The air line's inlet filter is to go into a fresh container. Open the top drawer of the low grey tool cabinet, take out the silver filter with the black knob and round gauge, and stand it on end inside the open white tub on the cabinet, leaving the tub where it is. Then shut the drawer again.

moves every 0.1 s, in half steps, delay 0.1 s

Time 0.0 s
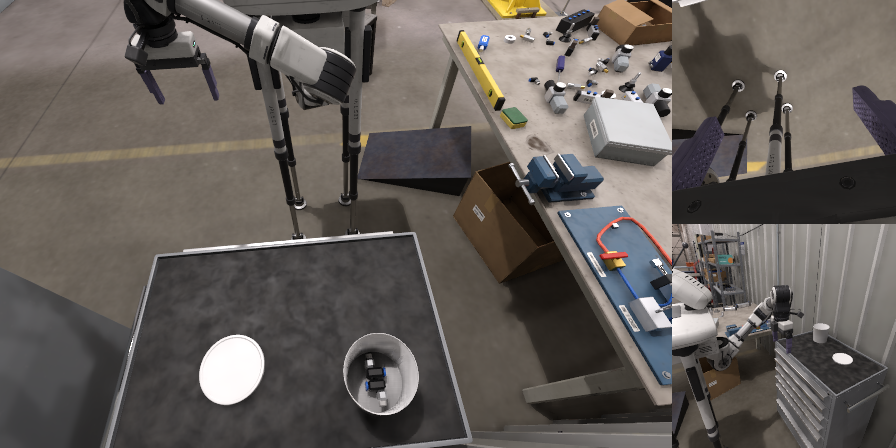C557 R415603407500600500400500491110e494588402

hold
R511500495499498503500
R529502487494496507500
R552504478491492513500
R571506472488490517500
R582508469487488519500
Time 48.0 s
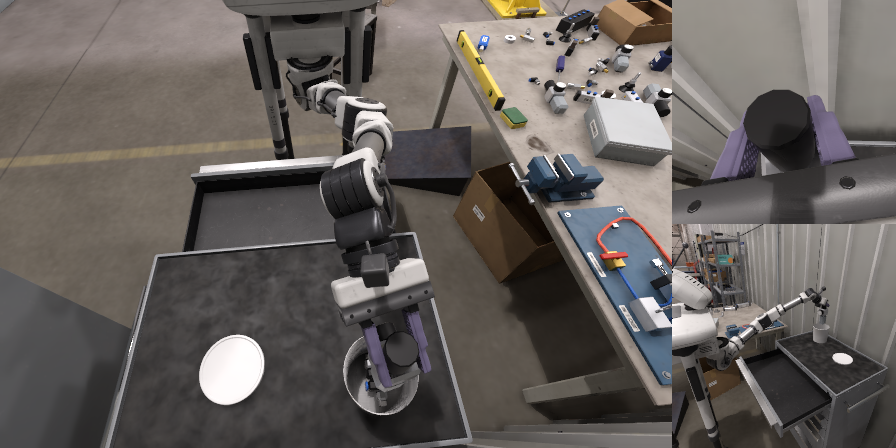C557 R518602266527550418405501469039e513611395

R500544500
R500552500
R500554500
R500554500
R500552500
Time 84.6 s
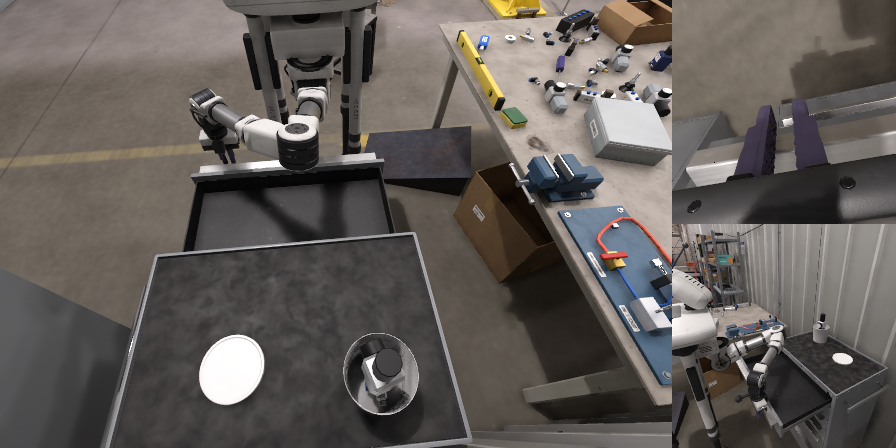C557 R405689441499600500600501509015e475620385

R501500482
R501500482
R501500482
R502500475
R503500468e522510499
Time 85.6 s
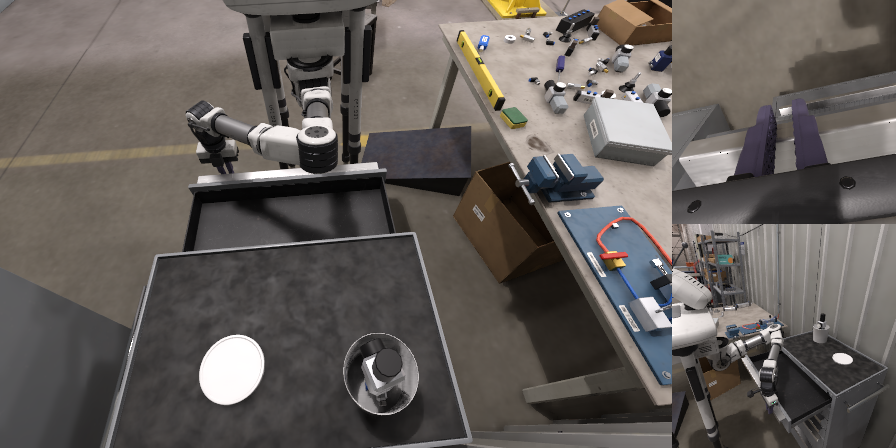C557 R406689426499600500600501509015e486622385

R505502429
R506502427
R506502427
R507502429
R507502429
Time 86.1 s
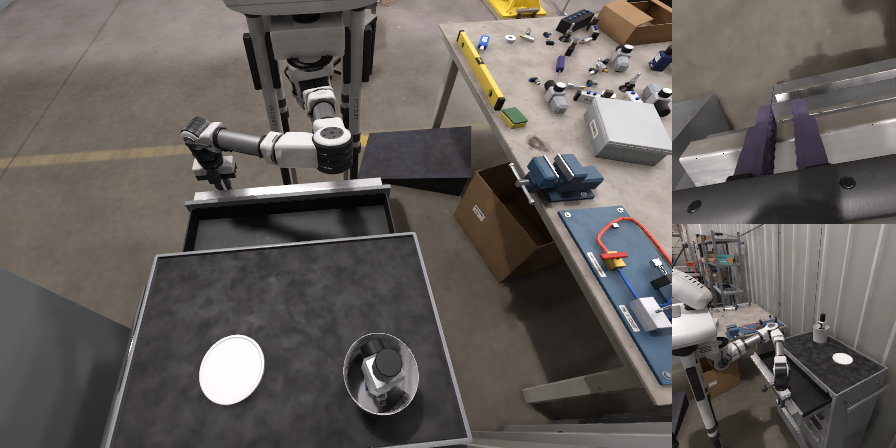C557 R408689409499600500600501509015e495623386

R508502430e523512503
R508502430e521514502
R506502431
R507502433
R507502435
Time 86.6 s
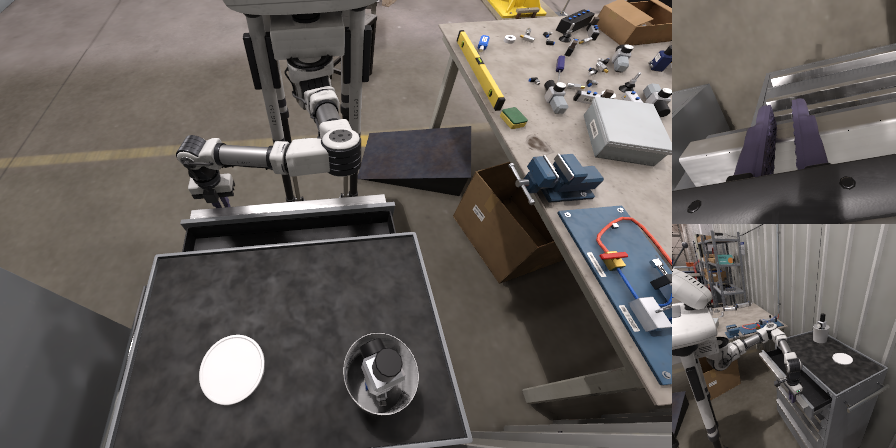C557 R410689392499600500600501509015e500626387

R508502437
R508502441
R506502446
R505500454
R505500458
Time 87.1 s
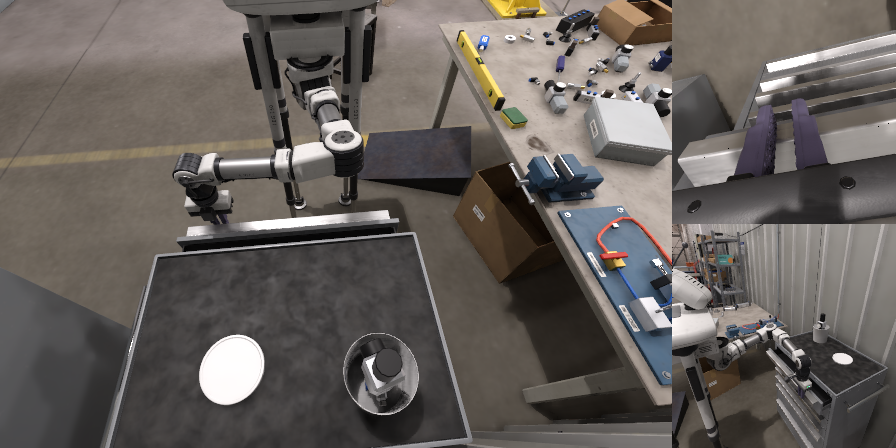C557 R411689378499600500600501509015e501627387

R505498463
R504498465
R502498471
R501498473
R501500478
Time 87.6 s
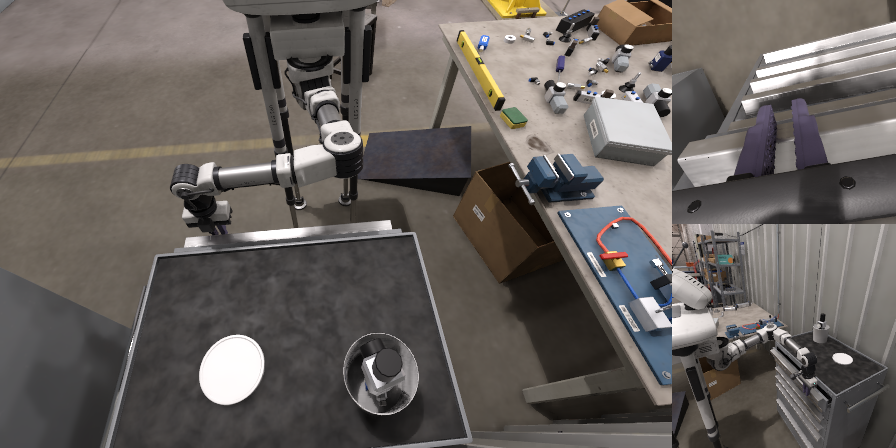C557 R412689369499600500600501509015e501627387

R500500480
hold
R499500494
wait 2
R500500496
R500498491
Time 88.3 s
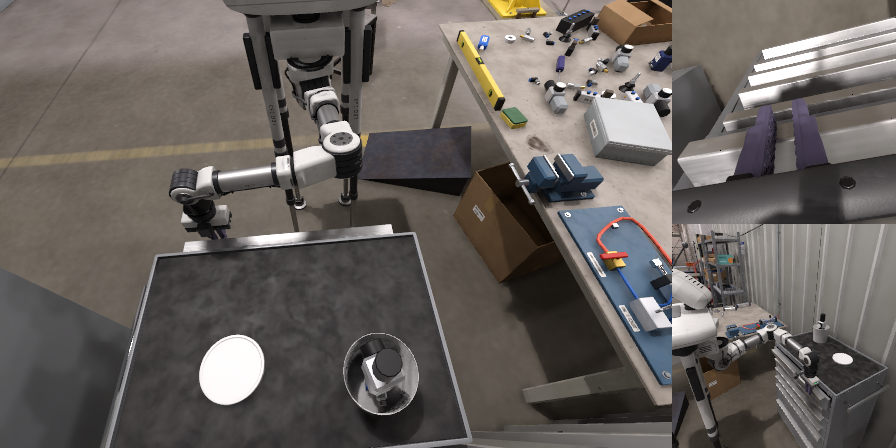C557 R412689366499600500600501509015e501628387

R501498488
R500498487
R501500488
R500500491
R499500494
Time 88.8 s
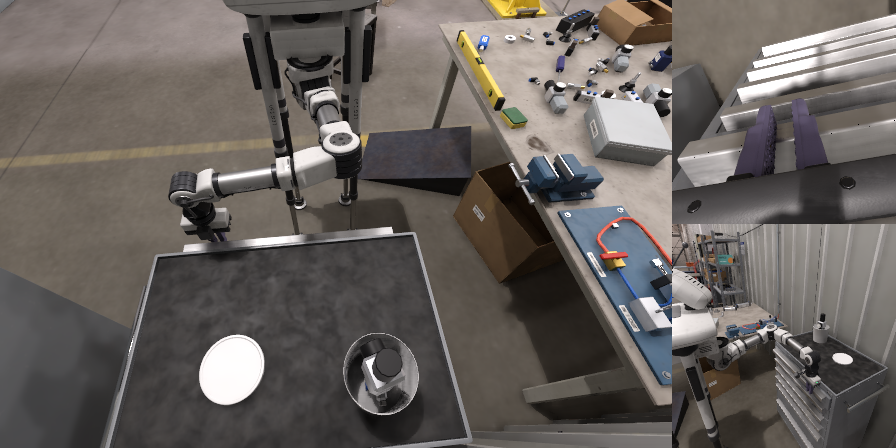C557 R413689364499600500600501509015e500628387

R500500496
R500500496
R500502496
R500502496
R502500495
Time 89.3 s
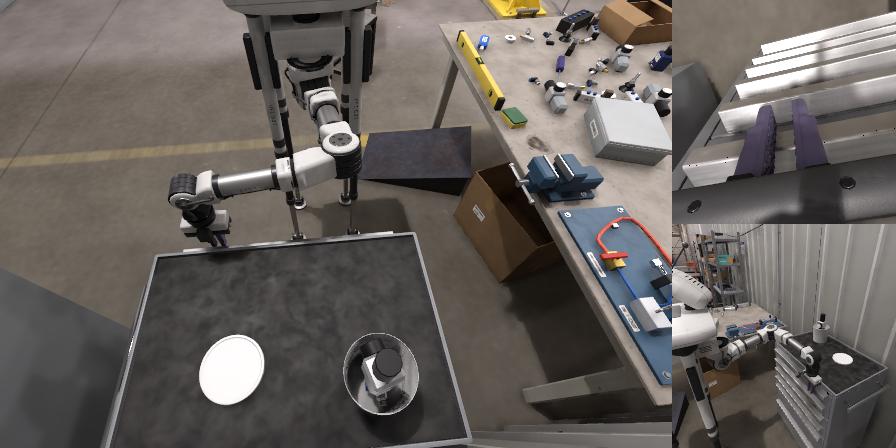C557 R413689362499600500600501509015e500628387

R502498495
R500498496
R498500496
R500500496
R500500496
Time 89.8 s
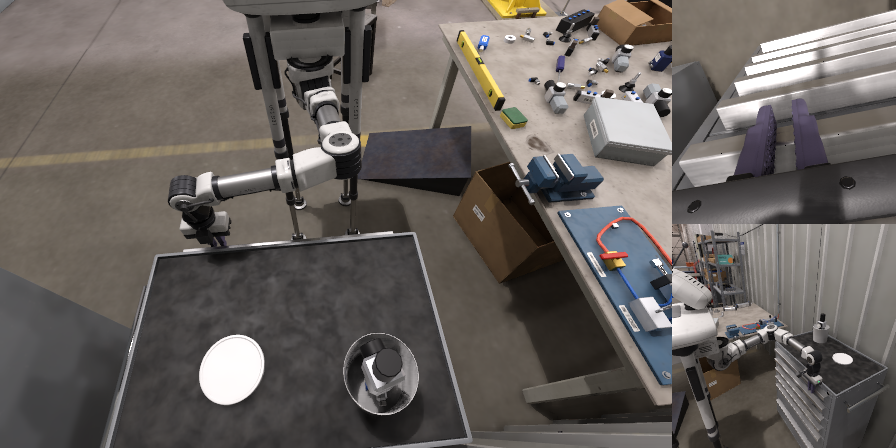C557 R413689361499600500600501509015e500628386

R500500496
R500500496
R502500495
R501500493
R500500491
R501500488
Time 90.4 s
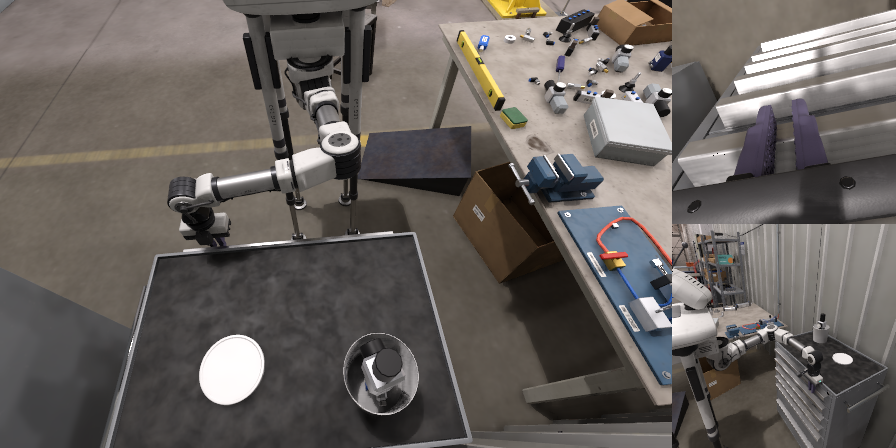C557 R413689360499600500600501509015e500628386

R500502487
R501502484
R501502482
R499502498500500500500
hold
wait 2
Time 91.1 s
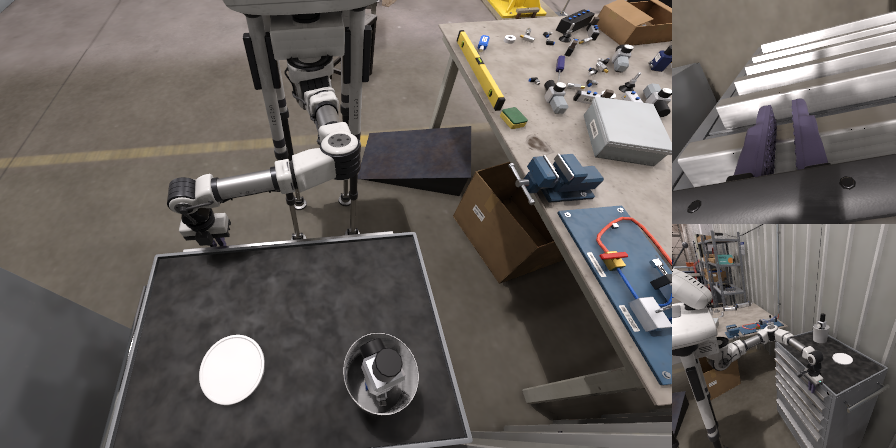C557 R413689360499600501600501509015e499628386

hold
hold
R500496513498500501500
R496490530498500501540
R495478551500500500540
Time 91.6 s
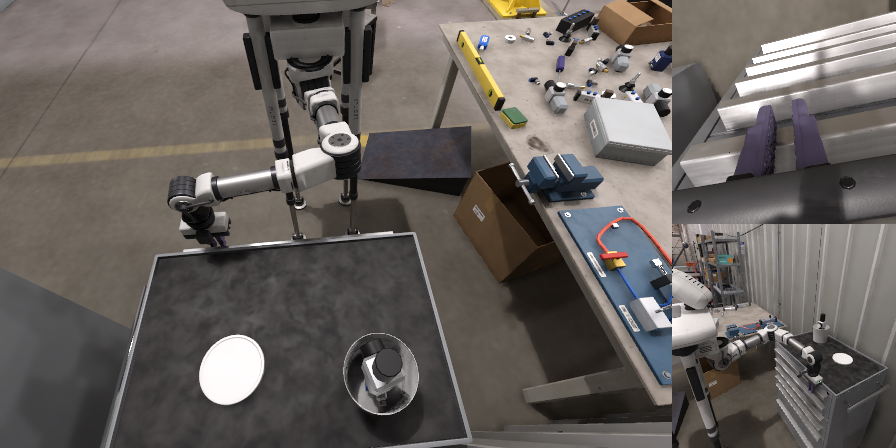C557 R413689362499600500600501509015e500628386

R495468560500500500540
R495458560500500500540
R497450554500500500540
R498442549502500499540
R500436544502500499540
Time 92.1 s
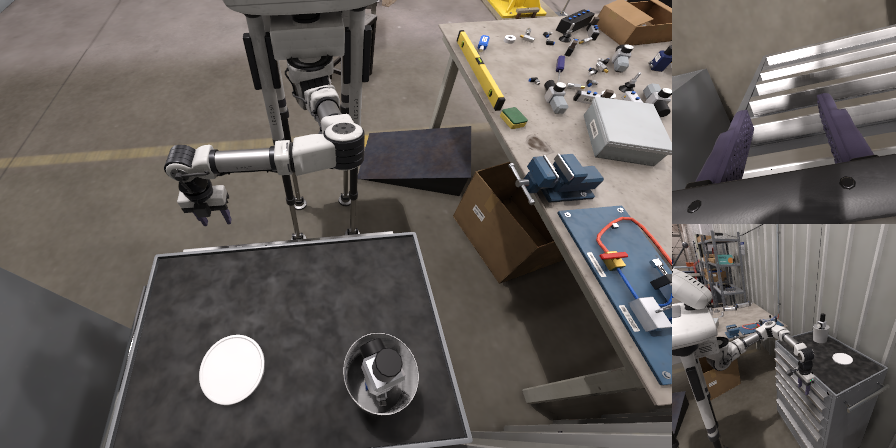C557 R411679377499600500600501509055e501622388

R500432538500500500540
R499430531500500500540
R497430526502500499539
R497432521
R498444514
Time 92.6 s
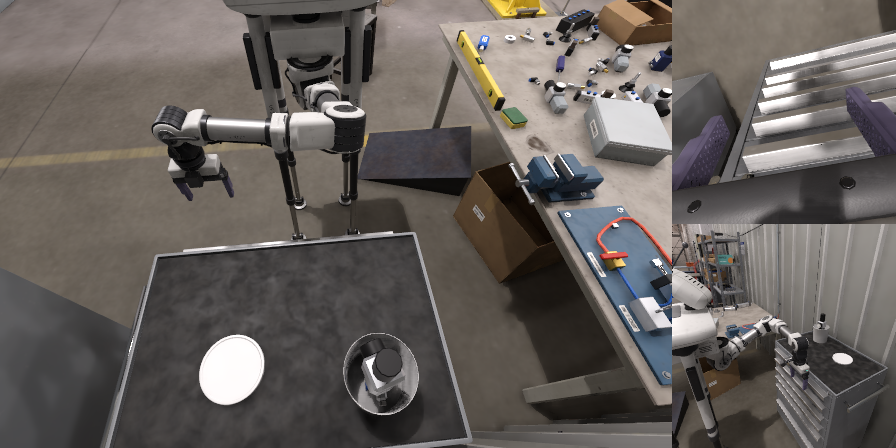C557 R411660385499600500600501509107e501612391

R498458510e495486504
R500478504
R500492500
hold
hold
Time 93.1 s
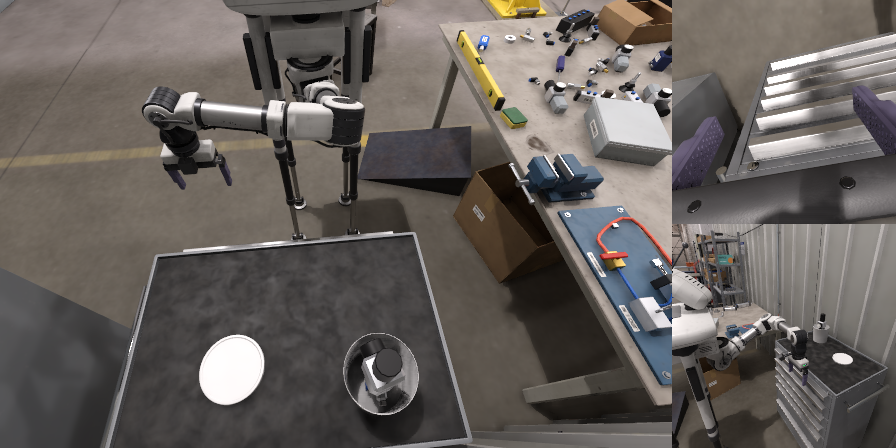C557 R411653387499600500600501509110e500608392

hold
hold
hold
hold
hold
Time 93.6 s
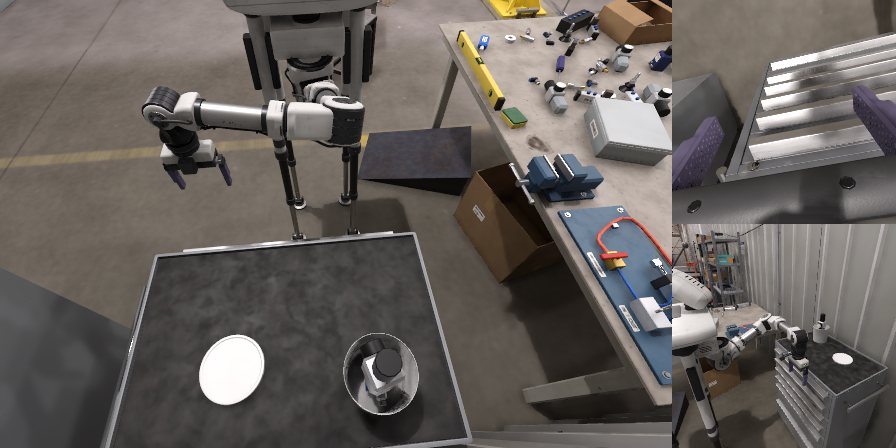C557 R411653387499600501600501509110e500608392

hold
hold
hold
hold
hold
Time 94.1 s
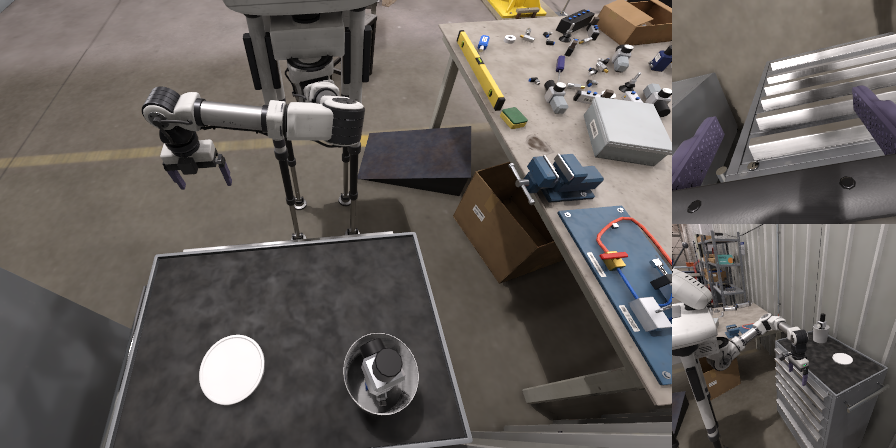C557 R411653387499600501600501509110e500608392

done
